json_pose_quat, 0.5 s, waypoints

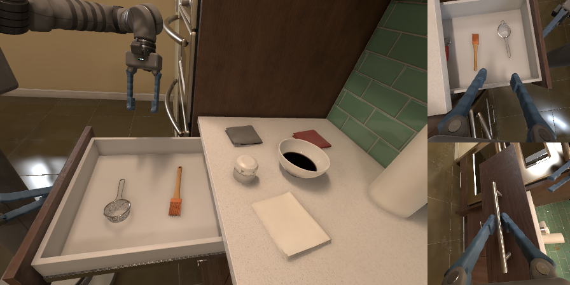R 254 -2 36, 46 84 -28, 32 13 94, 10. L 419 247 232, 10 -43 -90, -99 -9 -6, 60. Camera 714 -274 556, -8 79 -61, 97 20 13
{"right": {"position": [0.254, -0.002, 0.036], "rotation": [0.086, 0.282, 0.748, 0.595], "gripper": 0.010}, "left": {"position": [0.419, 0.247, 0.232], "rotation": [0.127, 0.715, -0.662, 0.184], "gripper": 0.060}}

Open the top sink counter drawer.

{"right": {"position": [0.244, -0.007, 0.038], "rotation": [0.085, 0.280, 0.748, 0.596], "gripper": 0.000}, "left": {"position": [0.433, 0.243, 0.216], "rotation": [0.135, 0.733, -0.635, 0.203], "gripper": 0.057}}
